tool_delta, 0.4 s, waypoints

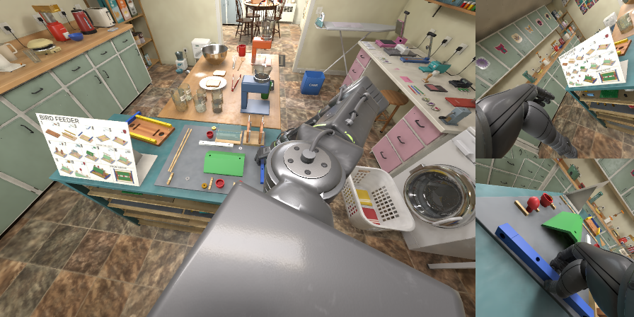R 124 656 481, 0 100 9, -100 0 7, 11, tips 13 25 104, 20 49 105, 5 49 105, -8 34 52, -18 33 47. L -502 366 16, -18 97 18, 68 26 -68, 81, tips 13 10 103, 18 -89 104, 3 -90 105, -11 -90 102, -24 -88 86. Base. Head -60 52. Camera 678, 0 79 61, 100 0 0

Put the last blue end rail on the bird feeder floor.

R501501474500500500489t501517494i498492497m500491496r500500497l501501498 L500500500500500500500 B500500500 E500500
